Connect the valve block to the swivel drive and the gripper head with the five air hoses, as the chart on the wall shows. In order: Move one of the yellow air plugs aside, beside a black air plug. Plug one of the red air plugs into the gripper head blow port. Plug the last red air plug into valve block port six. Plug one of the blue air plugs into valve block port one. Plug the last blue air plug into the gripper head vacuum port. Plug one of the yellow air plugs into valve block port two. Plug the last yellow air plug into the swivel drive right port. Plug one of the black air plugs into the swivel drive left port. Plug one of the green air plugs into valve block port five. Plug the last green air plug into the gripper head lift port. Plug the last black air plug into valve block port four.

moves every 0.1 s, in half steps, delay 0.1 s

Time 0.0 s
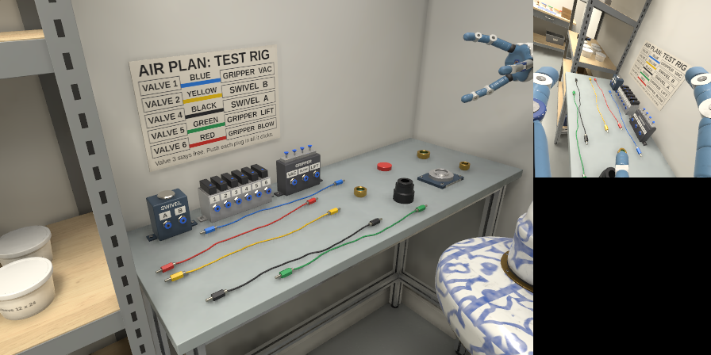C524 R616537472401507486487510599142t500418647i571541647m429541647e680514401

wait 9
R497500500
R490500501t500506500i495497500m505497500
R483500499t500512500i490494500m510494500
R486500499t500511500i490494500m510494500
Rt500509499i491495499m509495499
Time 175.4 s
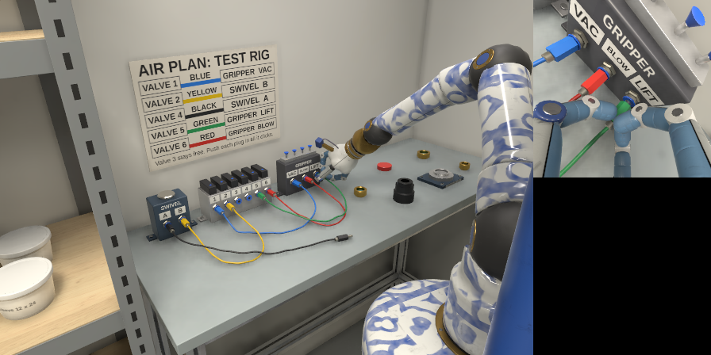C524 R532619517448569550560487579007t500485633i504502628m488507634e602531427

Rt500502499i496498496m502498499
R497500503t500500501i491495491m500500501
Rt500499500i493496492m499501500
Rt500498500i498498496m499501500
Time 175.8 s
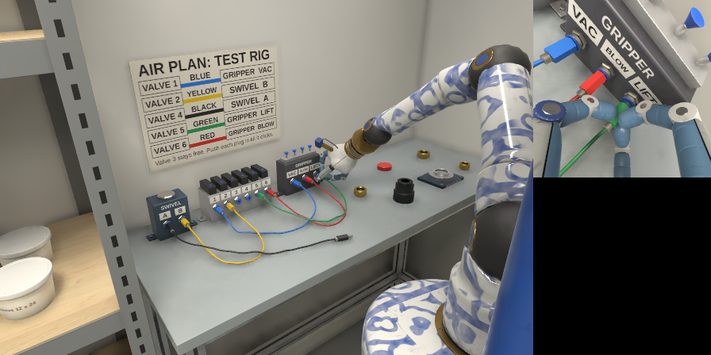C524 R532619517448569551560487579007t500484633i503501626m487508634e602532428

Rt500497500i501500499m498502500
Rt500495500i506503501m496503500
Rt500498500i510506505m496502500
Ri511507507m498500500
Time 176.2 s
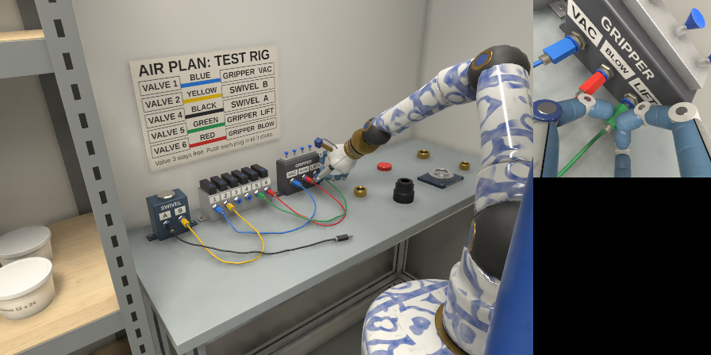C524 R532619517448569551560487579013t500480633i504502624m484510634e602532428

Rt500501499i509506506m500499499
Ri506504504
R502500499501500502500
R503500495505500503500t500501500i502501502
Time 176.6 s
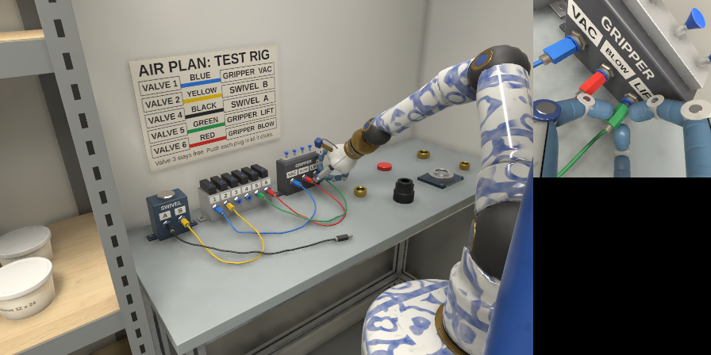C524 R532619517448569551560487579021t500481632i515508631m483510633e602532428

R505502490510500505500
R505502488511498507500
R507504489512498508500
R505502490511498507500
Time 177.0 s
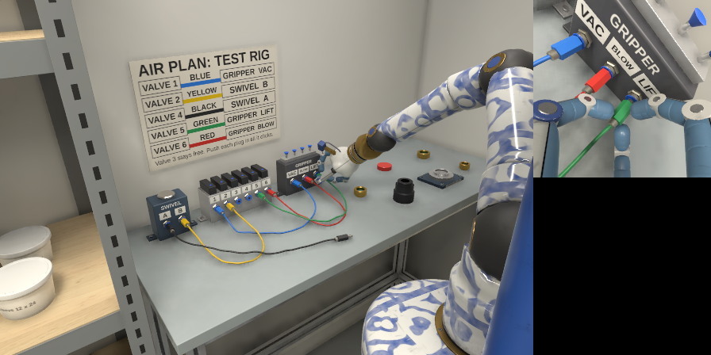C524 R533620515445564554560485578021t500482632i516509633m484509633e607534427

R503500495507500505500
R500500497503500503500
hold
hold
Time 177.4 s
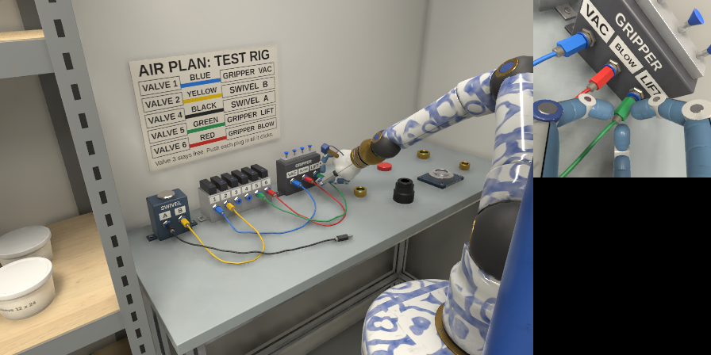C524 R533620515443560557561483578021t500482632i516509633m484509633e612537426

R500500497t500505500i496498500m504498500
R502500496498498501500
Rt500505500i496498500m504498500
R501500502t500504500i496497500m504497500
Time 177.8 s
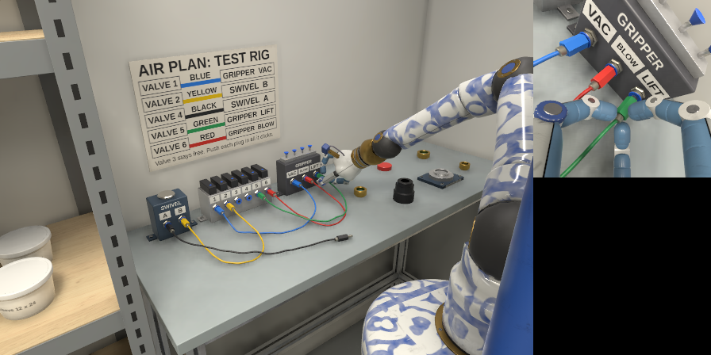C524 R534620514443560556560484578014t500486633i513508633m487508633e613537426

R498500504t500501499i497498498m503498498
R495500507t500504497i494496495m506496495
R491500511t500502498i497498497m505497496
R489500512i498499499
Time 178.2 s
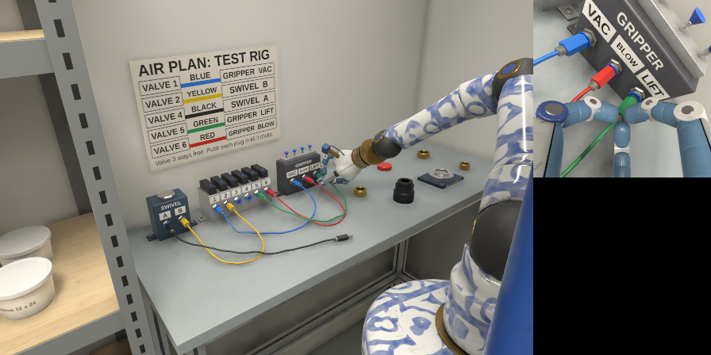C524 R533620514443560556560484579009t500487631i509505630m488507632e613538427

R487500516t500502500m505498497
R486500520i500500501
hold
hold
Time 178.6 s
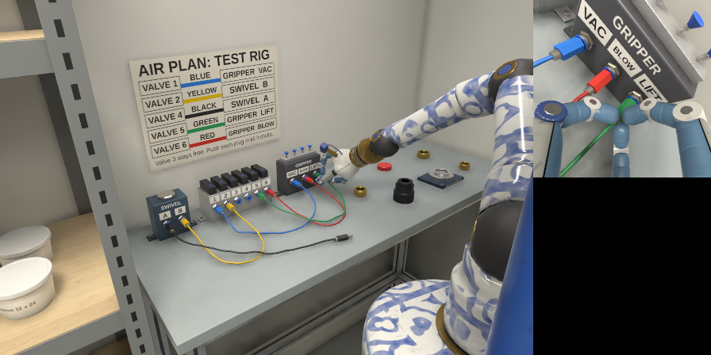C524 R532620515442560556560484579009t500487630i508505630m487506632e612538427

R497502505
R503502497
R506502495i499499499
R505502493m505497497
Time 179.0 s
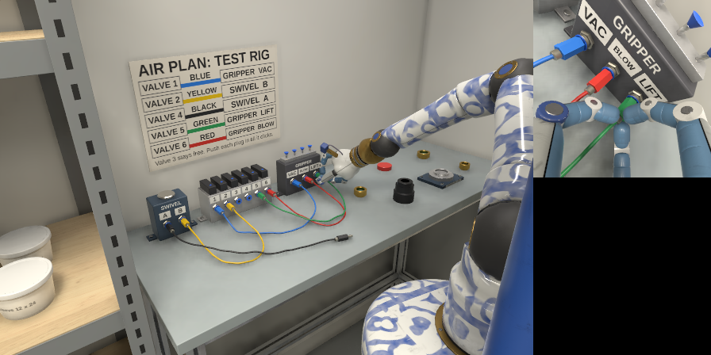C524 R533620515443560556560484578008t500488631i509505631m488507632e613538427

Rt500502499i496498498m505496497
Rm503497498
Rt500503498
Rt500504498i496498498m504496497
Rt500503498m503497498
Rt500501499i499499499m501499499
Rt500499500i501500500m499500500
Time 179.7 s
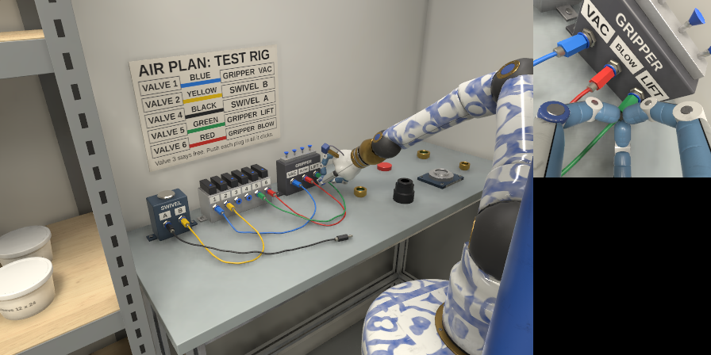C524 R533620515443560556560484578007t500488632i509505631m489507632e613538427

Rt500498500i501501500m499501500
Rt500497500i502501500m498501500
Rt500497500i503501500m497502500
Rt500494500i506503501m494503500
Rt500491500i509505501m492504500
Rt500492501i508505502
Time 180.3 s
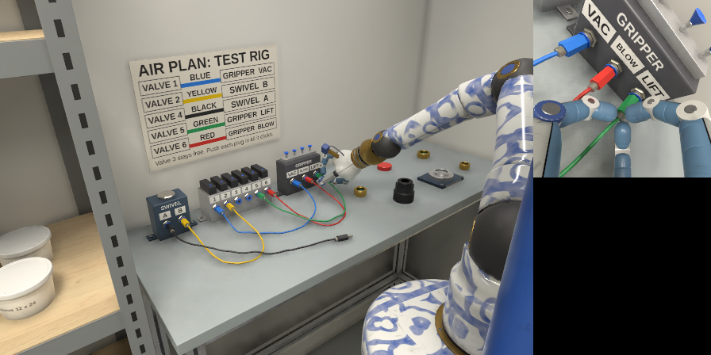C524 R533620514443560556560484578014t500484632i512506631m486509632e613538427

hold
Rm498501501
Ri501501500
R500498500t500499500
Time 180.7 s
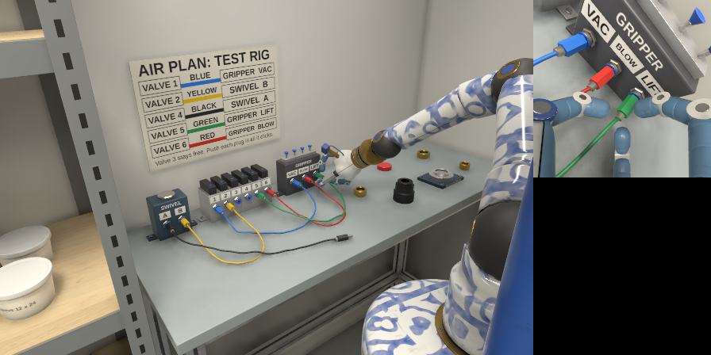C524 R533620515443560556560484578030t500477632i520511633m480512632e613538427

R502496499
R503494497
R508488494497500497500t500499501
R512480490491498492500
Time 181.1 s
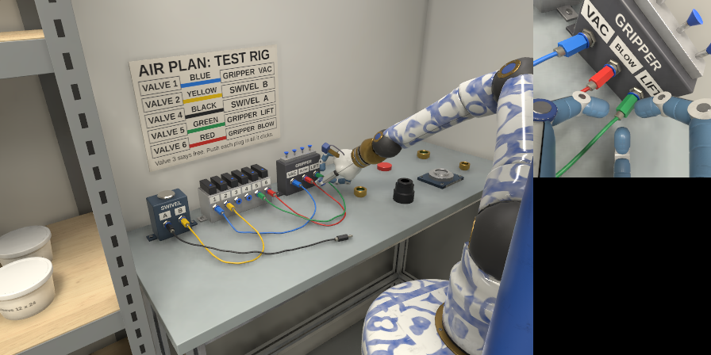C524 R534619514443560556560484578031t500476632i520511632m480512633e614537426

R518470484483494483500
R523462478476494478500t500501500
R515462453476506478500
R504472428479524481500
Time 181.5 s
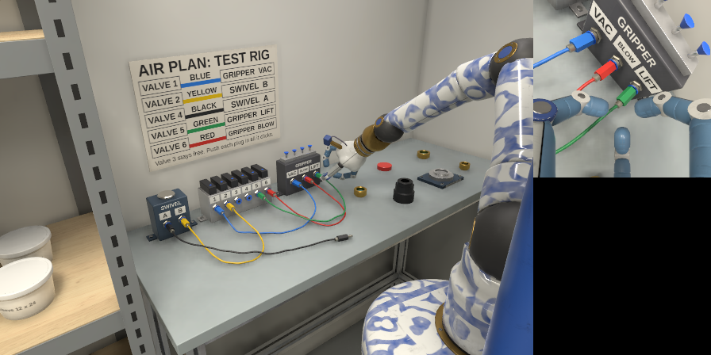C524 R537614511448570548556486582031t500476633i520511632m480512633e607527422

R492488420487540485500
R486498425492550488500
R488498439498546491500
R491496455499540493500
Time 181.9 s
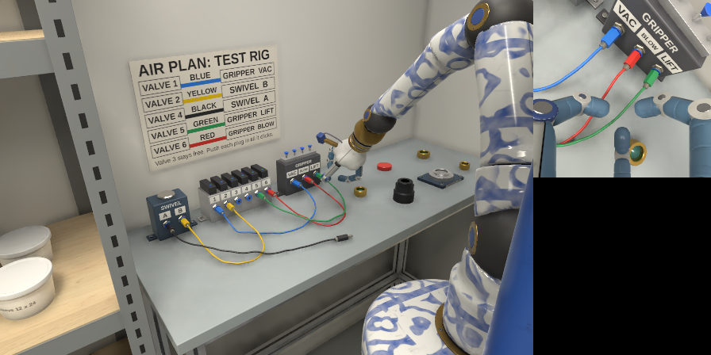C524 R537612496467580550573488567031t500477633i520511632m480512633e585508409

R493500464500538494500
R492500465500536494500
R492500465501536492500
R492500465501536492500
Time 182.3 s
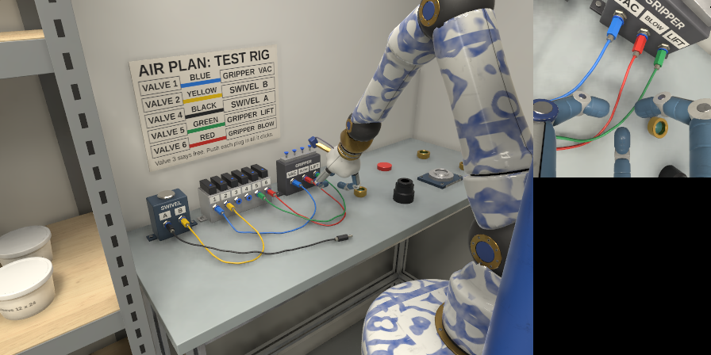C524 R536611487484581557588485545031t500477633i520511632m480512633e562503397

R489500465501538492500
R491500458499546493500
R485498452501554492500
R482498447499558490500e369572407
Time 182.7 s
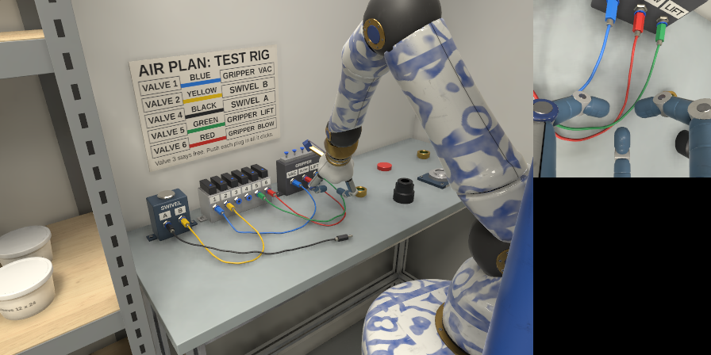C524 R535612479503582558596482520031t500477633i520511632m480512633e538506383

R482498445499558490500e388580414
R485500445498558491500
R482500442498556491500
R480502436495558491500
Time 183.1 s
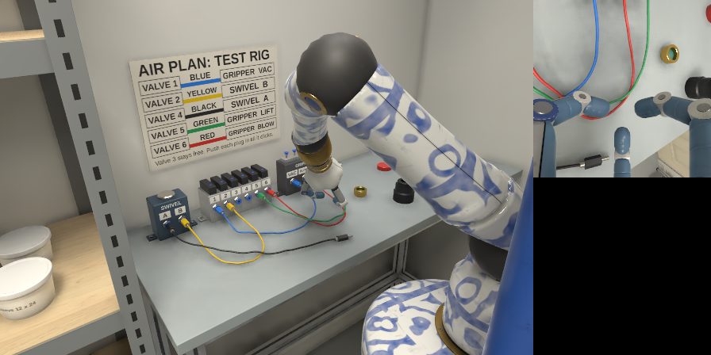C524 R532612467529582550596478481031t500477633i520511632m480512633e516521366

R479504429494556492500
R477508417495554494500
R483518418496544495500
R499534440496524495500
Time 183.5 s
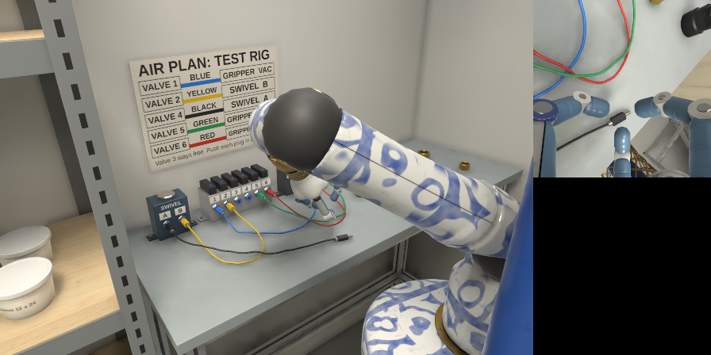C524 R528613452549582531580473446031t500477633i520511632m480512633e506534357

R511540467
R510524487
hold
hold
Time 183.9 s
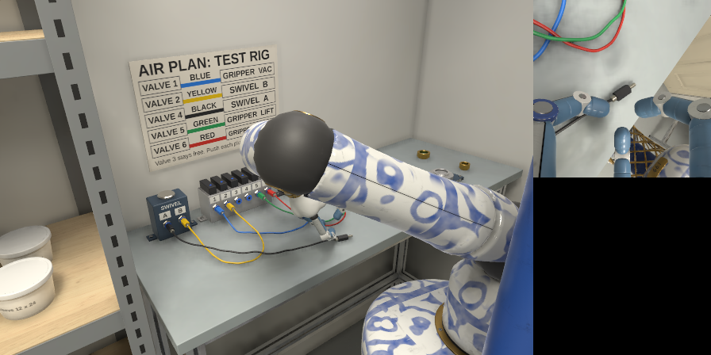C524 R529619443553581525573471439031t500477633i520511632m480512633e504538353

hold
R516516507
R531534515500500503500
R534540518
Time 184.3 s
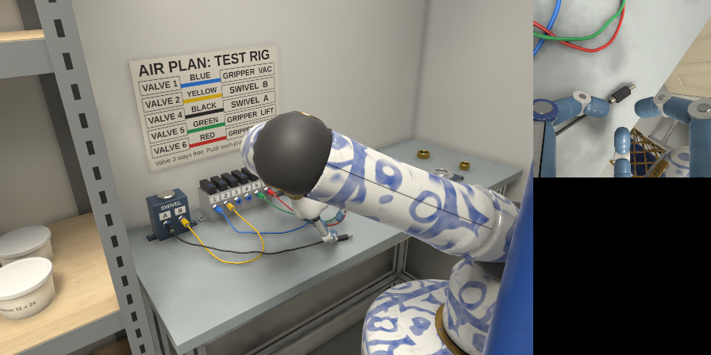C524 R531621444553581524573470439031t500477633i520511632m480512633e504538354

R527536514
R518532509
R511526504
R506514500
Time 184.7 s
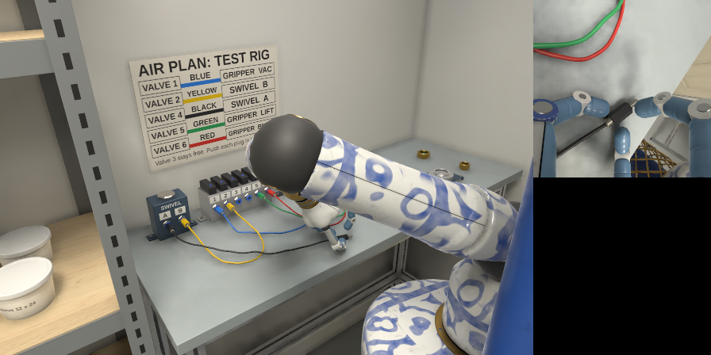C524 R536629447552582524574471439031t500477633i520511632m480512633e503540359

Rt500499500
R503506500
hold
Rt500502501i498499500m502498500
Rt500504501i496498500m504497500
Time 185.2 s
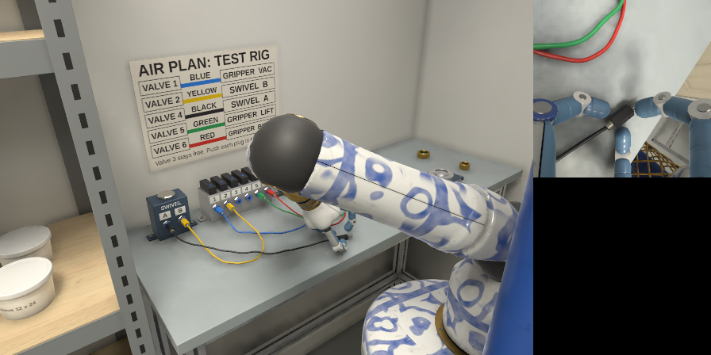C524 R536629447551582525574472439030t500477632i520511632m480512632e503540360

hold
Rt500504500i496498500m504497500
Rt500504500i496498500m504497500
Ri496498500m504497500
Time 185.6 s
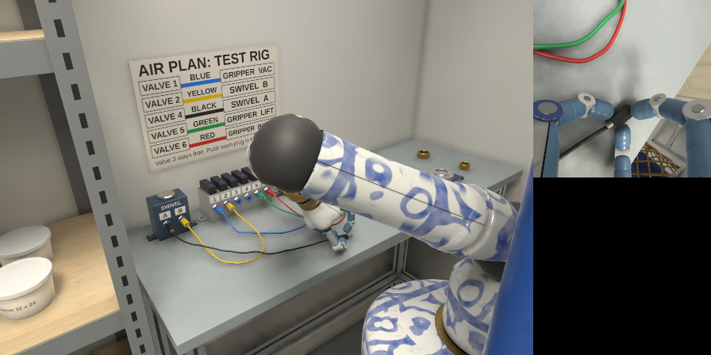C524 R536629447551582525574472439020t500482632i516509632m485509633e503540360

Rt500503500i496498500
Rt500502498i496497497m504497497
Rt500509494i488493490m513492489
Rt500505496i492495494m509494493
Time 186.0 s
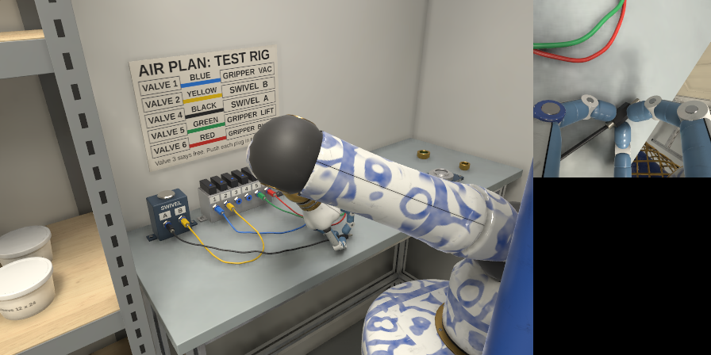C524 R536630447552582525574472439013t500484632i512507631m488508632e502541360

Rt500505498i496498499m508494495
Rt500506497i502501504m508492494
R502498499m508491492
R502492499t500507496i501501504m509490491
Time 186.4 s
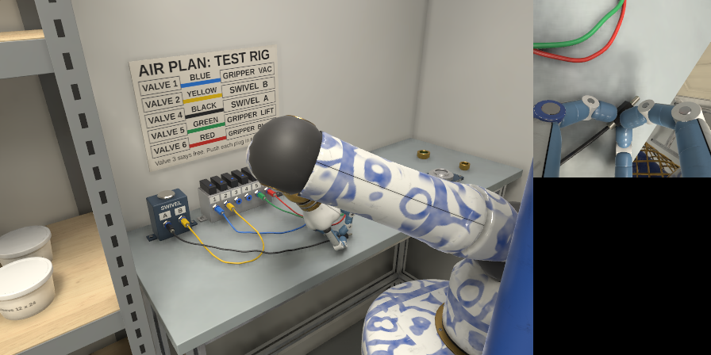C524 R536630447552582525574472439008t500485632i506503627m489509633e502541360

R500484500t500508495i501501503m509489490
R497474500t500506496i501501503m508490492
R496468498t500505496i503502503m506491492
R492464496t500504497i504503504m505491493
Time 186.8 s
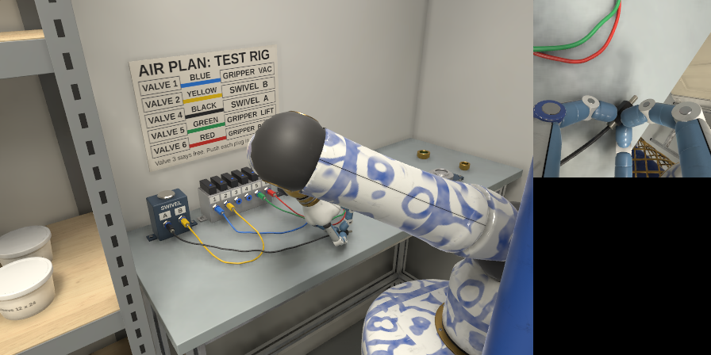C524 R536626447552582525574471439009t500485632i507504628m489508633e503539359

R490464495m504492494
R495476497
Rt500505497i501500501m505492494
Rt500506496i499499500m506491493
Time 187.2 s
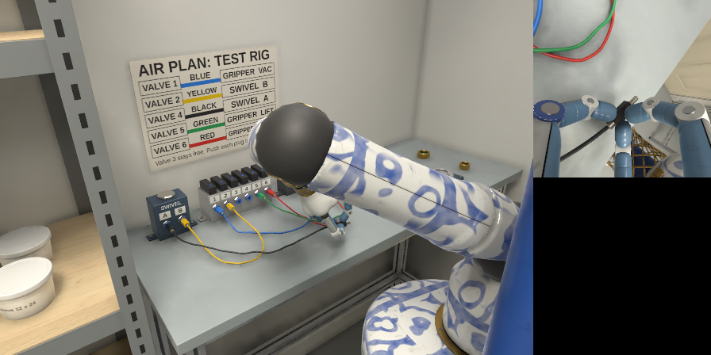C524 R535620446552582525574471439012t500485632i510506632m488508632e505536356

hold
R496496501500498500500
R482476510497488497500
R467456517493474495500
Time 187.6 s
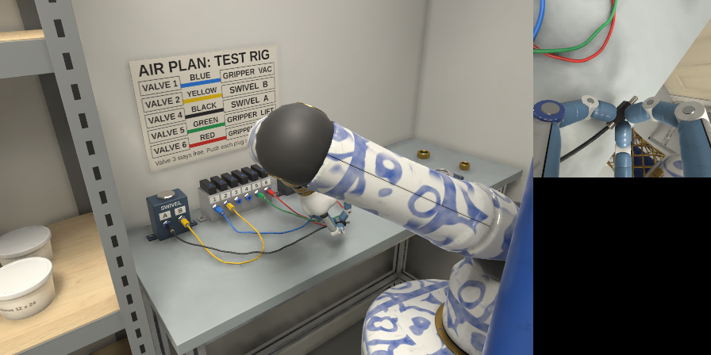C524 R534619446552582525575471440012t500485632i510506632m488508632e505536356

R458458525491462492500
R452470527489454491500
R452482527490450488500m507490492
R455490525491448487500t500507495i498498498
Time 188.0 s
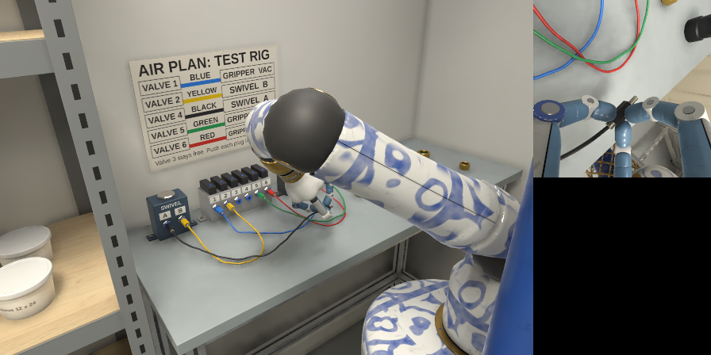C524 R525611451549581534586463466012t500485632i510506632m488508632e507532356

R457494523492448488500t500508495i497497498m508489491
R456496522492450488500i496497498m509489490
R458496522494450487500t500509494m509488489
R460498521496450485500t500508495i498499499
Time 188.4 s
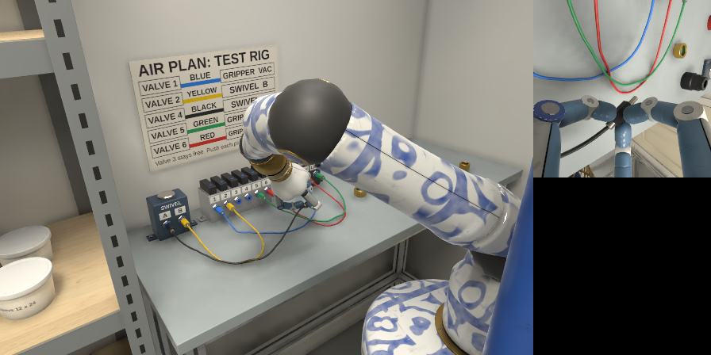C524 R515610457541578546588453501011t500485632i509505631m488508632e509530356

R460500521498448486500
R459500519498448486500i499500500m508488490
R460500518501448486500i500500501
R460502521501448486500
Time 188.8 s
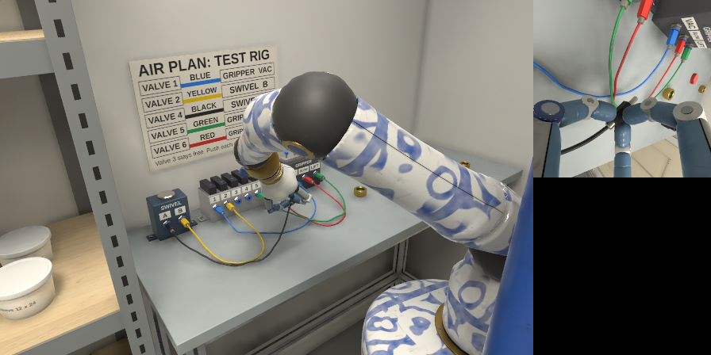C524 R506610461531575558576443533010t500485632i509505630m488507632e510528356

R457504521501448486500
R457504523504450486500t500507495i501500501m508490491
R455508525505448488500
R454514529507448489500
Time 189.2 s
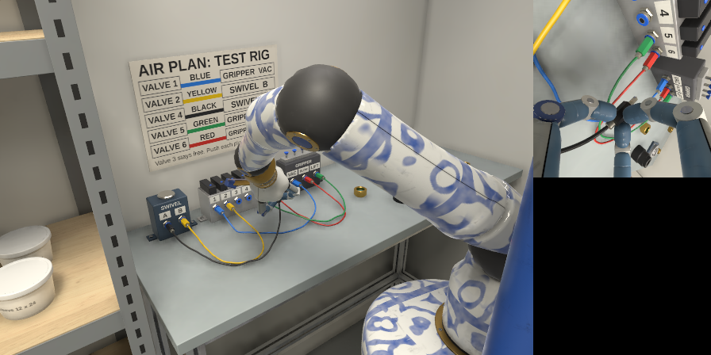C524 R496611466515571569552435556011t500485632i509505631m488507632e511526357

R453524537507454489500
R454534542506462492500
R463536540505478496500
R476532531
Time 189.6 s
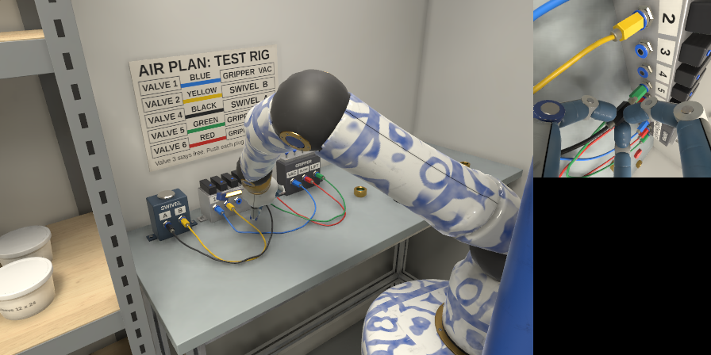C524 R486616474498567574528429565011t500485632i509505631m488507632e510528363

R489520518
R498508507i500501501m507491492
R501500502t500506498i496498497m507495496
Rm508495495
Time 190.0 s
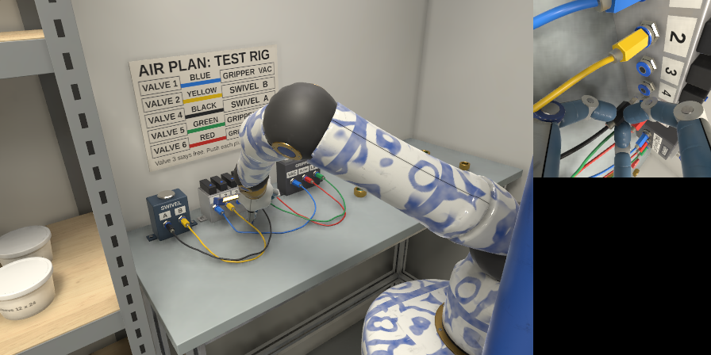C524 R483620477497567574527429565011t500485632i509505631m488507632e507532367

R498500501500498500500
R495498507501494502500t500505497i498499499m507495495
R492498515501492502500t500503498i500500501m505495496
R490500516501494502500t500502498i502501502m503496497
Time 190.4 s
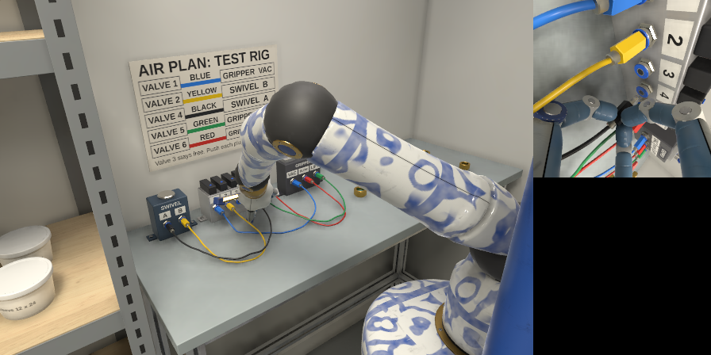C524 R482619478495567574526429565009t500486632i507504629m489509633e507532368

R490500513t500501499m502496498
hold
hold
hold
